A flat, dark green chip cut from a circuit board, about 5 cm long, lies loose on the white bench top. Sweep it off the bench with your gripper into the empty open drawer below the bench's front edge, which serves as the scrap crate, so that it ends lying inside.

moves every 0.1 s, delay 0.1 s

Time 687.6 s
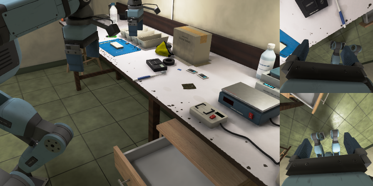C530 R463570407500600500476500403094e402539329 L495586536500600500476500403094e420509595

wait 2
L500499502
L499497506499499500500
L499495510498497501500
L498494513497496501500
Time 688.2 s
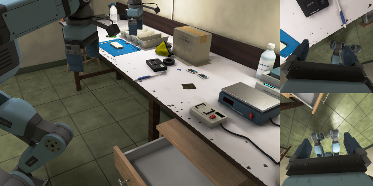C530 R463570407500600500476500403094e402539329 L495585538500600499477499403094e419510596

L498493516496496501500e489503513
L497492520496495502500e486504515
L495491523495495502500e484506517
L494491525493495502500e482509520
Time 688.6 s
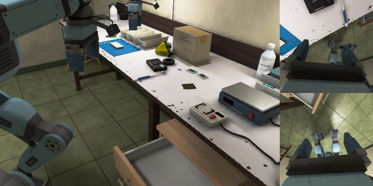C530 R463570407500600500476500403094e402539329 L494581546498600493484492402094e415511602

L493491526492494502500e481512522
L492492527492493503500e480515523
L490492528490494504500e479518523
L488494528488494504500e477521524
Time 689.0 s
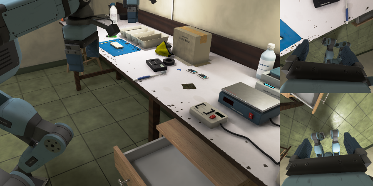C530 R463570407500600500476500403094e402539329 L491578556496598481493481402094e406517612

L488496527487495504500e477525524
L487498525486496504500e479530523
L486500522484496504500e479534522
L486502520482497504500e481538520
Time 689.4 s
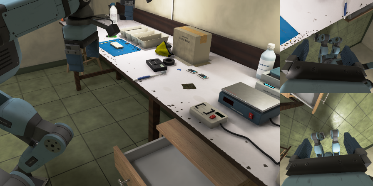C530 R463570407500600500476500403094e402539329 L485576570492591458503458409094e396528623

L488503517482499504500e484541517
L491505514483500503500e488544514
L497507512485498500500e490544511
L504508510489496498500
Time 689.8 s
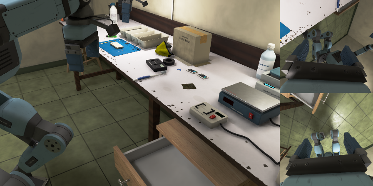C530 R463570407500600500476500403094e402539329 L480577576490577438507438422094e388547631

L511508509493494496500
L518511509496492494500e503540501
L523517508496492494500e505537498
L528523505496492494500e512539494
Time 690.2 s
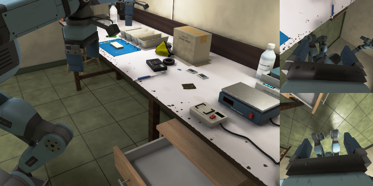C530 R463570407500600500476500403094e402539329 L486582581502569427510427432094e387565632

L532529499497493494500e515538491
L536533492498494494500e521536487
L538533486499495494500e524533484
L539531478499496495500e529531480
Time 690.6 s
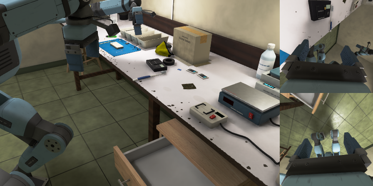C530 R463570407500600500476500403094e402539329 L501595579515564425509423436094e395582628

L539529471500497495500e531528477
L539527465502498496500e533522475
L537523460503500496500e535516473
L536519456504501496500e537513470
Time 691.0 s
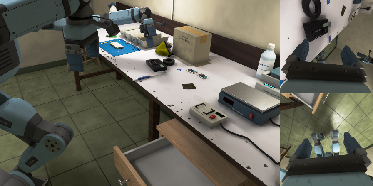C530 R463570407500600500476500403094e402539329 L516606568521564426507423436094e409595618

L535515452505502496500e537508468
L534509449506502496500e538501467
L532503448507503495500e536496467
L530498447508503494500e535492466
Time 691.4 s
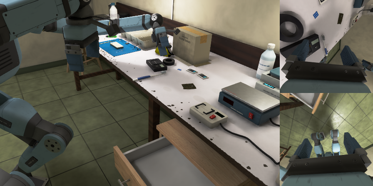C530 R463570407500600500476500403094e402539329 L534613544522568430499429430094e426598603

L528494447508503493500e533488466
L526491450509504493500e530485466
L522490453510504494500e528483466
L517492458511503497500e525480468
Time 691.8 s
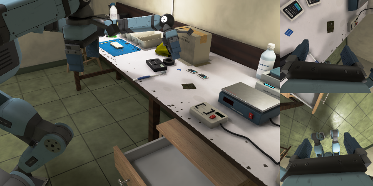C530 R463570407500600500476500403094e402539329 L546610520525575438488439422094e441593588

L511498466513501502500e522477470
L504504476515500507500e519479471
L500507485516498510500e516479473
L498507493516496512500e514478475
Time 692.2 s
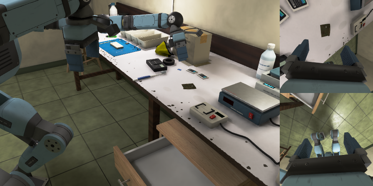C530 R463570407500600500476500403094e402539329 L550610507519587455489456411094e452584574

L497503499516495511500e513478477
L498499501516495509500
L498496503515495507500e508482481
L498494504513495506500e505482485
